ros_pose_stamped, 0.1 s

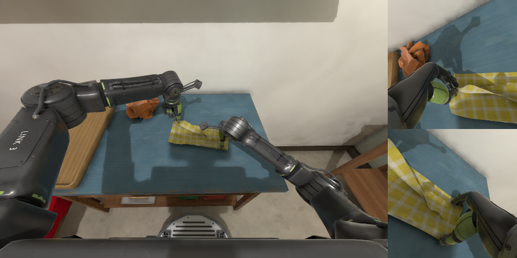R 483 -131 776, -3 0 -100, 99 -16 -3, 89, tips 15 -4 125, 24 98 125, 7 102 125, -10 40 66, -21 39 59. L 544 74 835, -31 -12 -94, -87 -35 34, 0, tips 16 -42 123, 24 -55 125, 5 -55 124, -10 -43 56, -22 -42 51. Base. Head 0 51. Camera 98 0 1332, 62 0 -78, 0 -100 0
right_pose: {position: {x: 0.4829, y: -0.1311, z: 0.7762}, orientation: {x: -0.760, y: -0.649, z: 0.010, w: 0.011}}
right_gripper: {position: 0.0892}
right_thumb: {thumb_x: 0.0149, thumb_y: -0.0043, thumb_z: 0.1245}
right_index: {index_x: 0.0236, index_y: 0.0981, index_z: 0.1255}
right_middle: {middle_x: 0.0065, middle_y: 0.1017, middle_z: 0.1248}
right_ring: {ring_x: -0.0099, ring_y: 0.0403, ring_z: 0.0657}
right_little: {little_x: -0.0208, little_y: 0.0390, little_z: 0.0594}
left_pose: {position: {x: 0.5438, y: 0.0743, z: 0.8347}, orientation: {x: 0.815, y: -0.553, z: -0.097, w: 0.141}}
left_gripper: {position: 0.0000}
left_thumb: {thumb_x: 0.0159, thumb_y: -0.0419, thumb_z: 0.1229}
left_index: {index_x: 0.0238, index_y: -0.0551, index_z: 0.1247}
left_middle: {middle_x: 0.0054, middle_y: -0.0546, middle_z: 0.1240}
left_ring: {ring_x: -0.0104, ring_y: -0.0426, ring_z: 0.0557}
left_little: {little_x: -0.0217, little_y: -0.0417, little_z: 0.0510}
base: {forward: 0.0000, left: 0.0000, turn_left: 0.000}
head: {pan: 0.002, tilt: 0.899}

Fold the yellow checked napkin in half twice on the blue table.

right_pose: {position: {x: 0.4830, y: -0.1312, z: 0.7754}, orientation: {x: -0.760, y: -0.649, z: 0.014, w: 0.015}}
right_gripper: {position: 0.0877}
right_thumb: {thumb_x: 0.0151, thumb_y: -0.0036, thumb_z: 0.1245}
right_index: {index_x: 0.0235, index_y: 0.0980, index_z: 0.1255}
right_middle: {middle_x: 0.0065, middle_y: 0.0993, middle_z: 0.1249}
right_ring: {ring_x: -0.0099, ring_y: 0.0404, ring_z: 0.0659}
right_little: {little_x: -0.0212, little_y: 0.0392, little_z: 0.0592}
left_pose: {position: {x: 0.5449, y: 0.0746, z: 0.8336}, orientation: {x: 0.815, y: -0.553, z: -0.097, w: 0.141}}
left_gripper: {position: 0.0005}
left_thumb: {thumb_x: 0.0164, thumb_y: -0.0505, thumb_z: 0.1195}
left_index: {index_x: 0.0225, index_y: -0.0499, index_z: 0.1227}
left_middle: {middle_x: 0.0060, middle_y: -0.0514, middle_z: 0.1223}
left_ring: {ring_x: -0.0107, ring_y: -0.0427, ring_z: 0.0555}
left_little: {little_x: -0.0210, little_y: -0.0408, little_z: 0.0516}
base: {forward: 0.0001, left: 0.0000, turn_left: 0.000}
head: {pan: 0.002, tilt: 0.897}
